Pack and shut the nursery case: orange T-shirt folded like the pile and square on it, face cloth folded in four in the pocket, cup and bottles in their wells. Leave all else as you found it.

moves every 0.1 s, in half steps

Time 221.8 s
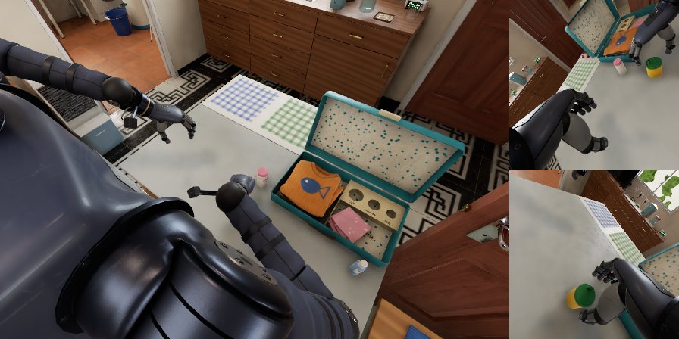C555 R483665337500600500511500599070t515504624i521590625m504590625r487590622l473588609e532624250 L433640381500600500406500467061t515491625i521415625m504414626r488415622l473412609e337558371

hold
hold
hold
R502512501t500501500i500499500m500499500r500499500l499503499
R503524502t500502500
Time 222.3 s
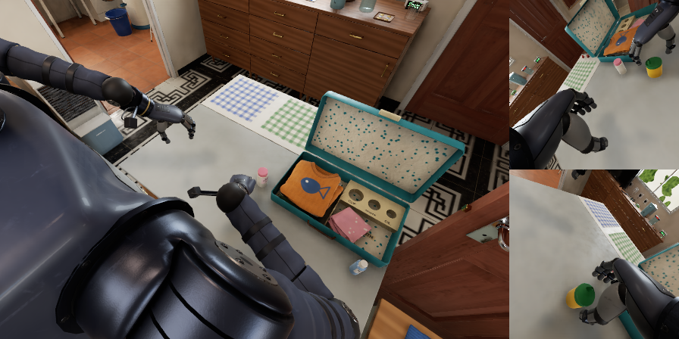C555 R483665337500600500511500599070t515504624i521590625m504590625r487590622l473588609e532624250 L433640381500600501406500467061t515491625i521415625m504414626r488415622l473412609e337558371

R502528501t500501500i500498500
R500528500t500502500i500499500r500498500l499502500
R500528500t500501500i500499500m500498500
R501526498t500502500m500500501r500498500l499500500
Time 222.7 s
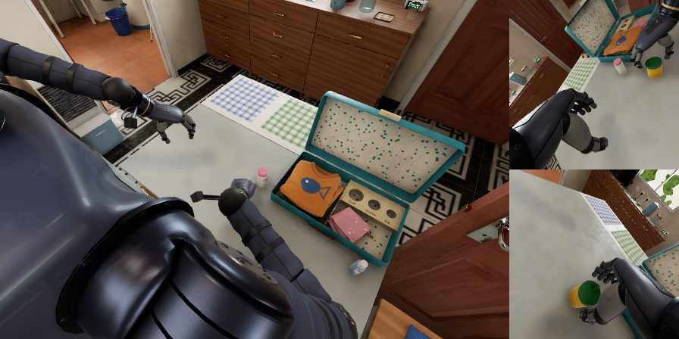C555 R484672338500600500511500599067t515506624i521588625m504589625r487588622l472590609e531625249 L433640381500600501406500467061t515491625i521415625m504414626r488415622l473412609e337558371

R501524498i500498500m500498500
R502522497l500499500
R501514498i500499500l501500500
hold
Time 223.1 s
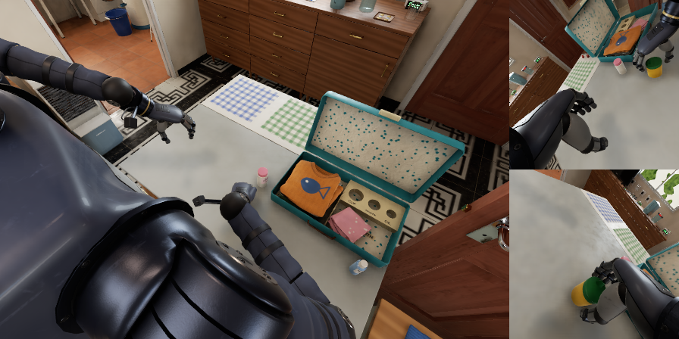C555 R484677337500600500511500599064t515507624i521587625m504587625r487587622l472589609e530625248 L433640381500600501406500467061t515491625i521415625m504414626r488415622l473412609e337558371

R500500500
hold
Rt500503500i500497500m500497500r500497500l500497500
R500504500t500508500i500496500m500498500
R499506502t500504500m500497500r500497500
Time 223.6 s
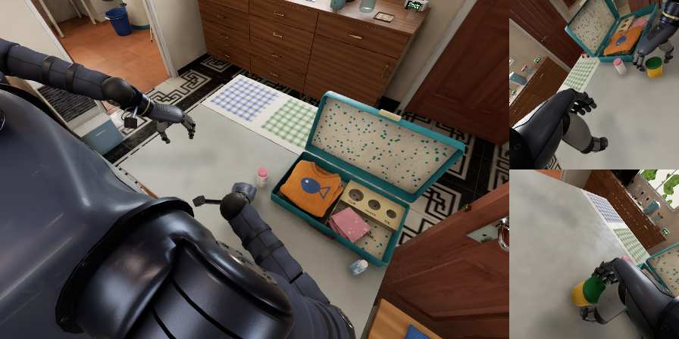C555 R484677337500600500511500599059t515510624i521584625m504585625r487585622l473586609e530625248 L433640381500600501406500467061t515491625i521415625m504414626r488415622l473412609e337558371

Rt500507500i500496500r500497500l500498500
Rt501516499i500491500m500495500
Rt500499500i500499500m500499500r500496500l500496500
Rt500504500i500497500m500497500r500493500l500493500
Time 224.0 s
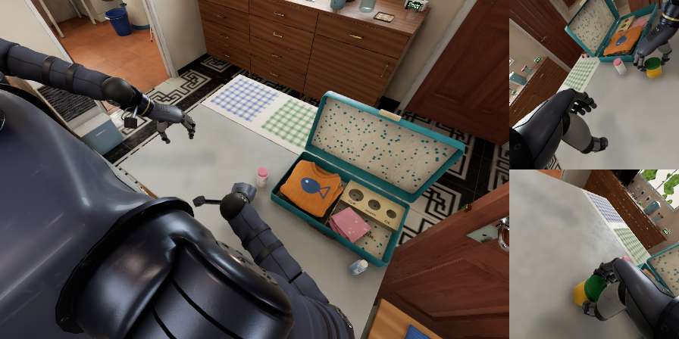C555 R484677337500600500511500599047t515519624i521580625m504581625r487582622l473584609e529625248 L433640381500600500406500467061t515491625i521415625m504414626r488415622l473412609e337558371

Rt499497500i500499500m500496500r500496500l500497500
Rt500504500i500498500m500499500l500499500
Rt501512498i500494499m500498499r500498500l500498500
Rt502519496i500490498m500497499
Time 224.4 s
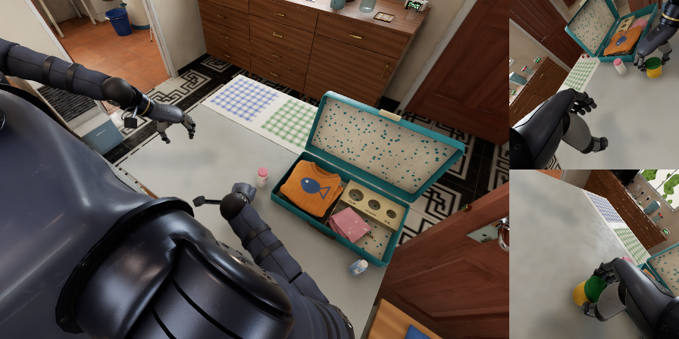C555 R484677337500600500511500599045t515519624i521579625m504579625r487577622l473580609e529625248 L433640381500600500406500467061t515491625i521415625m504414626r488415622l473412609e337558371

Rt501519496i500489499
Rt501521495i499486498m500495499
Rt502522495i499484498m500493499r500499500l500499500
Rt502521495r500498500l500497500
Rt502519496i499485498
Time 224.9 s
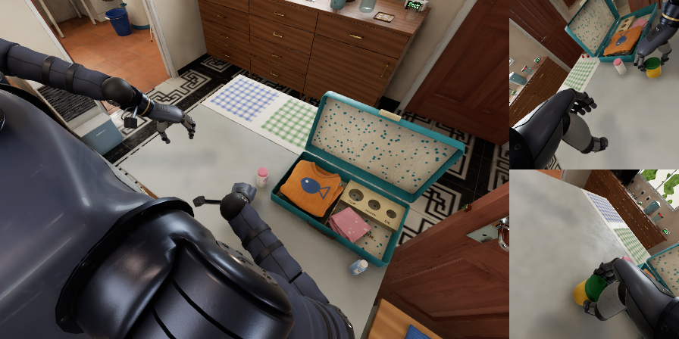C555 R484677337500600500511500599043t515521624i521579625m504579625r488575622l473577609e529625248 L433640381500600500406500467061t515491625i521415625m504414626r488415622l473412609e337558371

Rt502518496i499486498m500494499
Rt502516497i499488499r500499500
Rt501514497i500490498m501496499
Rt501513498i500490499m501496500
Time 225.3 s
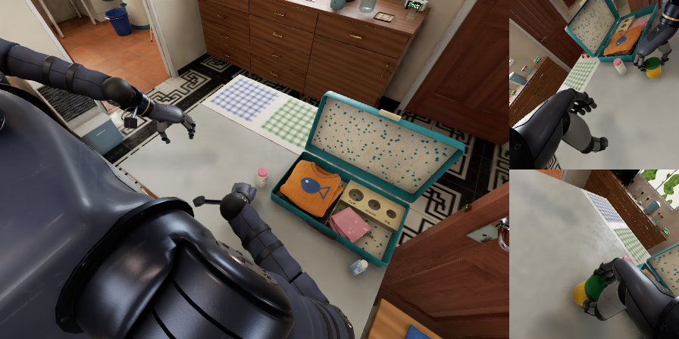C555 R484677337500600500511500599043t515521624i521579625m504579625r488573622l473575609e529625248 L433640381500600501406500467061t515491625i521415625m504414626r488415622l473412609e337558371

R500496500t501512498
R500476500e509496508
R501452503t501511498m500497499e514492512
R503444502i499491499e514492512
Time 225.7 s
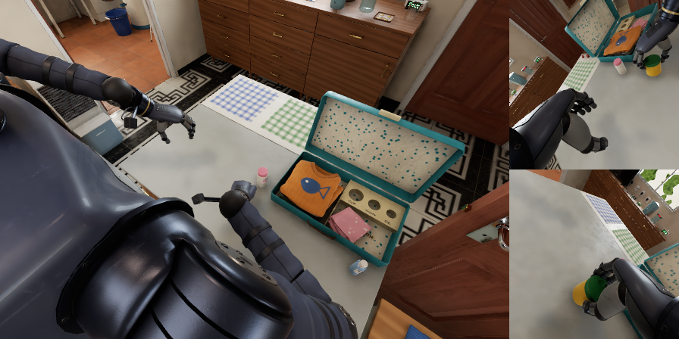C555 R484672338500600500511500599043t515520624i521579626m504579625r488573622l473575609e531624249 L433640381500600500406500467061t515491625i521415625m504414626r488415622l473412609e337558371

R504448500t501510498i499492499
R508452498
R511456497
R519466495498504499500t501512498i500491499
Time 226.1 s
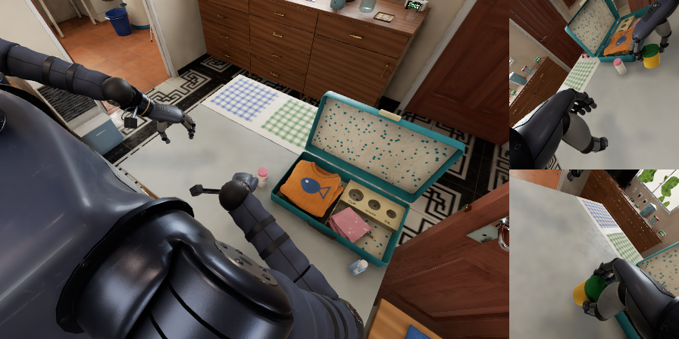C555 R486662337500600500511500599044t515520624i521579625m504579625r488573622l473575609e534623250 L433640381500600500406500467061t515491625i521415625m504414626r488415622l473412609e337558371

R531472495498508499500t501513498i500490499
R548476493500510500500t501514498m500496500
R562478492500510500500
R578478492500508500500t501513498
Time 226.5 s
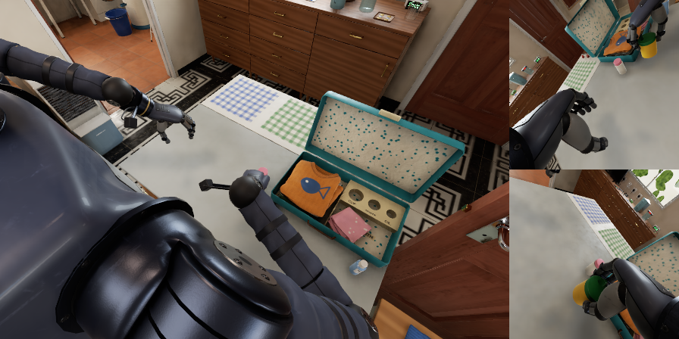C555 R495657336500600499518500598043t515520624i522579626m504579625r488573622l473575609e539619247 L433640381500600500406500467061t515491625i521415625m504414626r488415622l473412609e337558371

R589478494500508500500t501511498i499491499e551456472
R593482496500510500500t500509498i499493499m500497499e549452471
R594484497500510500500t500508498
R593488499500510500500t500508499m501498499
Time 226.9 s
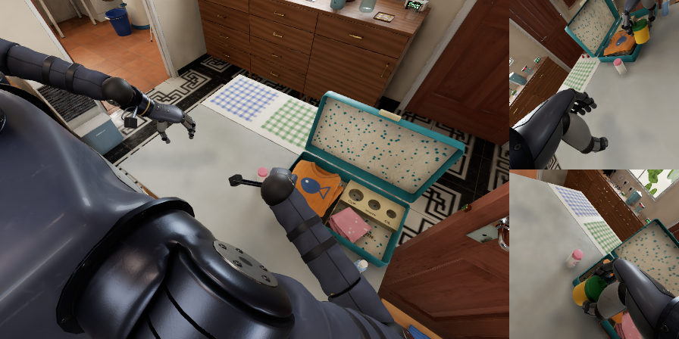C555 R512653335500600500524500597044t515520624i521579626m504578625r488573622l473575609e549610241 L433640381500600501406500467061t515491625i521415625m504414626r488415622l473412609e337558371

R590494497500510500500t501510498i500492499
R584496498500510500500t501513498i500491499m500497500
R581496500500512500500t501514498
R580496505500512500500i499491499
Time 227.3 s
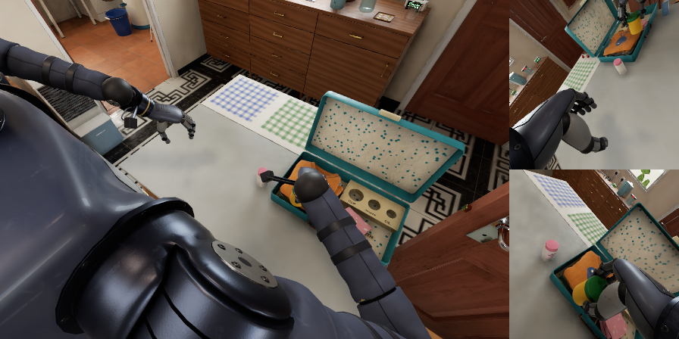C555 R533651335500600499532501595043t515520624i521578625m504578625r488573622l473575609e554602236 L433640381500600501406500467061t515491625i521415625m504414626r488415622l473412609e337558371

R583498509500512500500t501513498
R586502508501512498500t501511498i499492499
R587502509501512498500t501510498i499493499m501497499
R586502511500512500500t501509498
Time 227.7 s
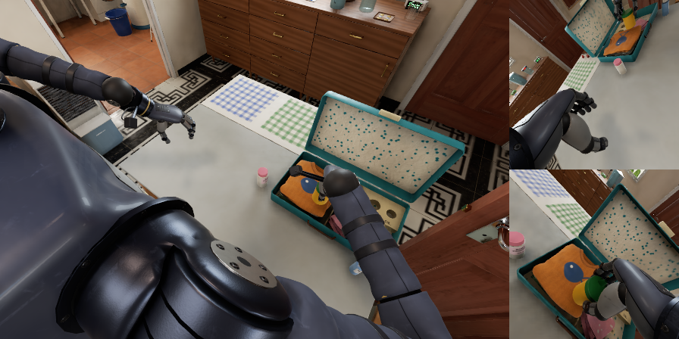C555 R552652336500600500540500592044t515520624i521579626m504579625r488573622l473575609e557598235 L433640381500600501406500467061t515491625i521415625m504414626r488415622l473412609e337558371

R585502512500514500500t501508499
R580506514501514498500t501510498i500492499
R572506516501512498500t501512498i500491499
R562504520500512500500t501513498e507498525
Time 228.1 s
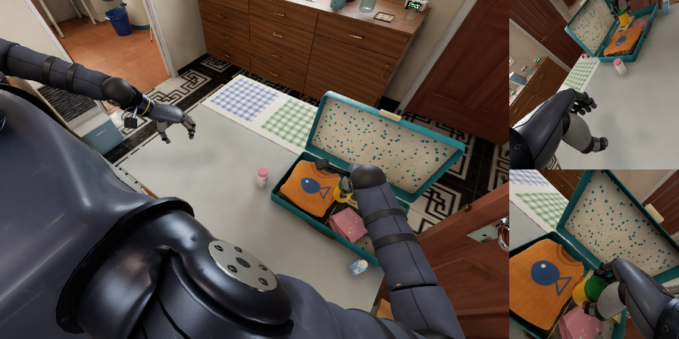C555 R569653340500600500549500587044t515519624i521578625m504578625r488573622l473575609e558597238 L433640381500600501406500467061t515491625i521415625m504414626r488415622l473412609e337558371

R557504521500512500500e506498529
R551506523501510498500
R547510523501508498500
R543518522500506500500
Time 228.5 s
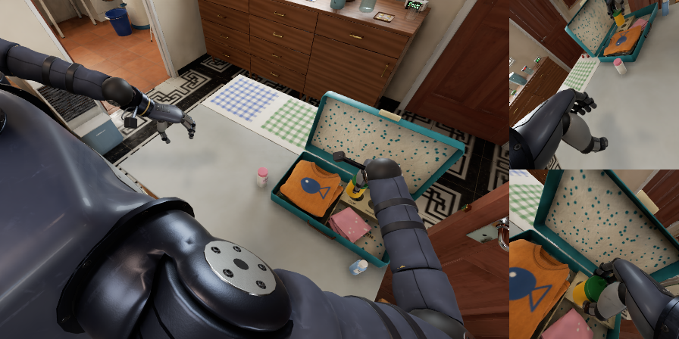C555 R579654344500600500555500584044t515520624i521578625m504578625r488573622l473575609e559598244 L433640381500600501406500467061t515491625i521415625m504414626r488415622l473412609e337558371

R540526523500506500500
R531530518501506498500
R521528512501506498500t501511498i499492499
R510526506
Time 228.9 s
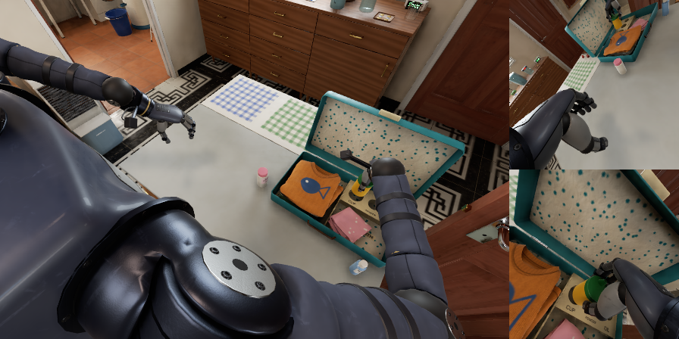C555 R587660348500600500558500581044t515520624i521578625m504578625r488573622l473575609e557600251 L433640381500600501406500467061t515491625i521415625m504414626r488415622l473412609e337558371

R503524502
R498524499
R501524498
R500514500
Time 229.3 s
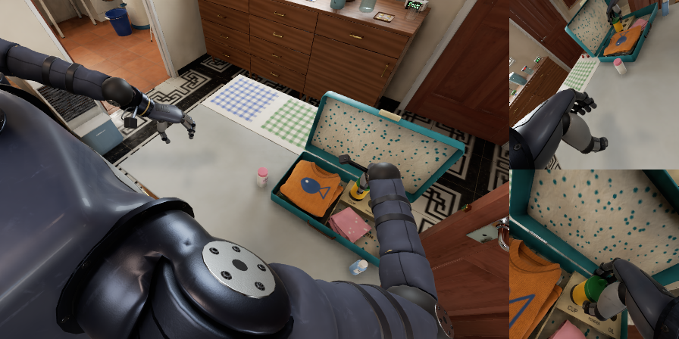C555 R588665349500600500559500581044t516520624i521578625m504578625r488573622l473575609e556602252 L433640381500600501406500467061t515491625i521415625m504414626r488415622l473412609e337558371

hold
hold
hold
R502502501
R503506502
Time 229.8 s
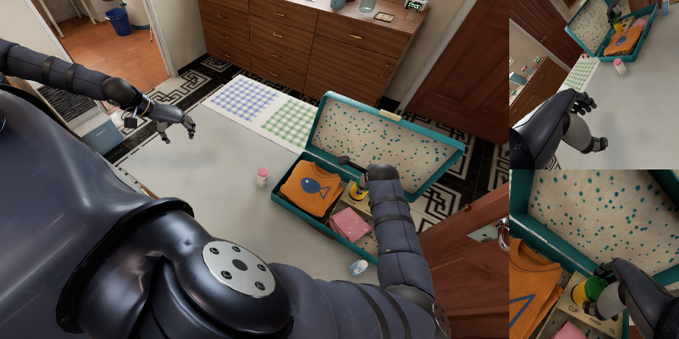C555 R588666349500600500559500581044t516520624i521578625m504578625r488573622l473575609e555602252 L433640381500600501406500467061t515491625i521415625m504414626r488415622l473412609e337558371

R501508503
R501508503
R501506503
R501506503
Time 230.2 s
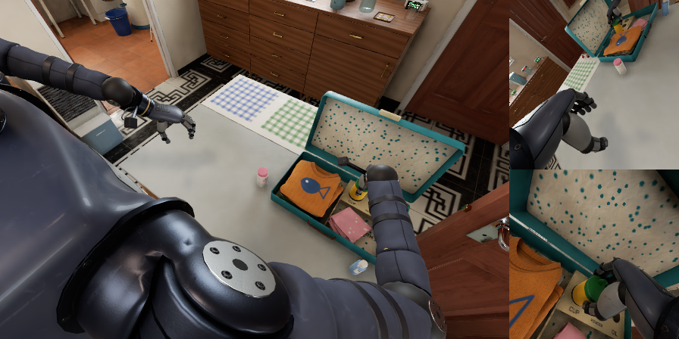C555 R588668349500600500559500581044t516520624i521578625m504578625r488573622l473575609e555603253 L433640381500600500406500467061t515491625i521415625m504414626r488415622l473412609e337558371

hold
hold
hold
R500502500
R500506500
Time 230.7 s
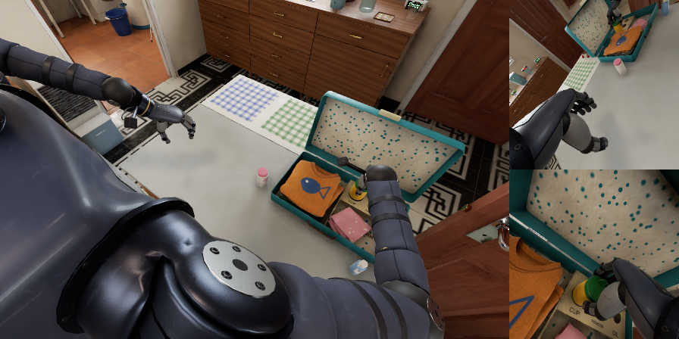C555 R589669350500600500559500581044t516520624i521578625m504578625r488573622l473575609e555603254 L433640381500600500406500467061t515491625i521415625m504414626r488415622l473412609e337558371

R500508500
R501508498
R500508500
R500508500
